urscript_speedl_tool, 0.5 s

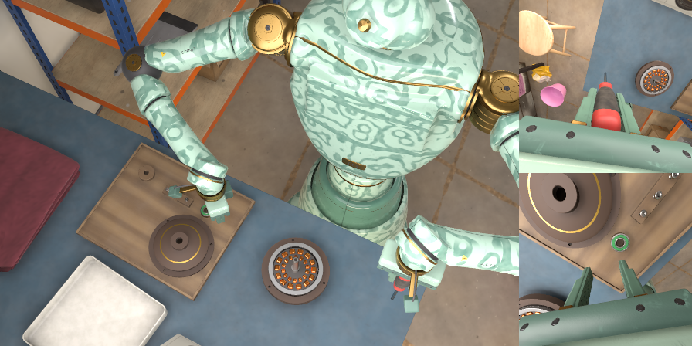R -159 1470 615, 1 100 0, -33 0 94, 42. L 234 1223 361, 0 100 0, -92 0 40, 29. Base. Camera 1545, -3 90 44, 100 4 0

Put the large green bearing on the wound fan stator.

speedl(in_tool([0.038, 0.051, 0.050, -0.01, -0.01, -0.20]), a=5) # right
rq_move(152) # right
speedl(in_tool([0.000, 0.000, 0.000, 0.00, 0.00, 0.00]), a=5) # left
rq_move(212) # left
set_base([0.000, 0.000, 0.000])
